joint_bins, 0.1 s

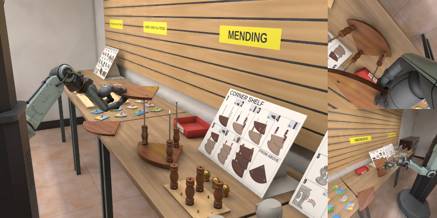R joints 35 -7 130 -24 -70 -153, 412 -391 260, 44 -90 8, 8 -5 -100, 5, tips 19 41 148, 31 65 151, 9 66 149, -13 52 67. Torso joints 668. Base. Camera -853 -311 576, 94 -18 -29, -19 -98 0

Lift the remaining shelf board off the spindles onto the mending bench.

121 128 128 125 126 131 0 128 128 128 128 128 128 128 128 128 128 128 128 128 128 128 128
